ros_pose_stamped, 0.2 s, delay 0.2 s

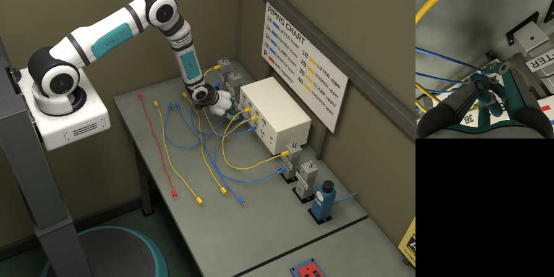R 702 21 74, 67 -4 -74, 74 -5 67, 24, tips 0 32 89, 16 -5 146, -3 -11 124, 8 -14 107, -16 -5 146. Base. Camera -77 -1137 1398, 34 60 -73, 87 -49 0
pose: {position: {x: 0.7017, y: 0.0206, z: 0.0740}, orientation: {x: 0.682, y: 0.638, z: 0.246, w: 0.260}}
gripper: {position: 0.0238}
thumb: {thumb_x: 0.0000, thumb_y: 0.0321, thumb_z: 0.0895}
index: {index_x: 0.0156, index_y: -0.0049, index_z: 0.1464}
middle: {middle_x: -0.0030, middle_y: -0.0111, middle_z: 0.1240}
ring: {ring_x: 0.0081, ring_y: -0.0139, ring_z: 0.1067}
little: {little_x: -0.0157, little_y: -0.0049, little_z: 0.1463}
base: {forward: 0.0000, left: 0.0000, turn_left: 0.000}

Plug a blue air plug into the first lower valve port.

pose: {position: {x: 0.6942, y: 0.0214, z: 0.0654}, orientation: {x: 0.675, y: 0.633, z: 0.259, w: 0.277}}
gripper: {position: 0.0302}
thumb: {thumb_x: 0.0000, thumb_y: 0.0282, thumb_z: 0.0996}
index: {index_x: 0.0157, index_y: -0.0056, index_z: 0.1460}
middle: {middle_x: -0.0117, middle_y: -0.0161, middle_z: 0.1108}
ring: {ring_x: 0.0124, ring_y: -0.0162, ring_z: 0.0940}
little: {little_x: -0.0166, little_y: -0.0057, little_z: 0.1459}
